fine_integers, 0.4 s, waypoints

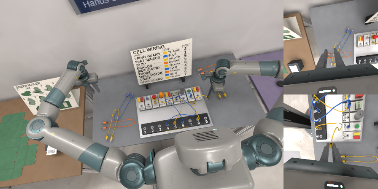R 455 -249 168, -18 10 -98, 96 -18 -19, 14. L 599 482 277, 0 0 -100, 0 -100 0, 27. Base. Camera 29 108 1163, 47 7 -88, -13 -98 -15
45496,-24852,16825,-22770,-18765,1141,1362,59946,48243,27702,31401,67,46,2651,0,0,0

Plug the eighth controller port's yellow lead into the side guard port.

50385,-9241,18492,-18879,-17900,-5140,0,59946,48237,27723,31403,65,50,2651,3,-2,0
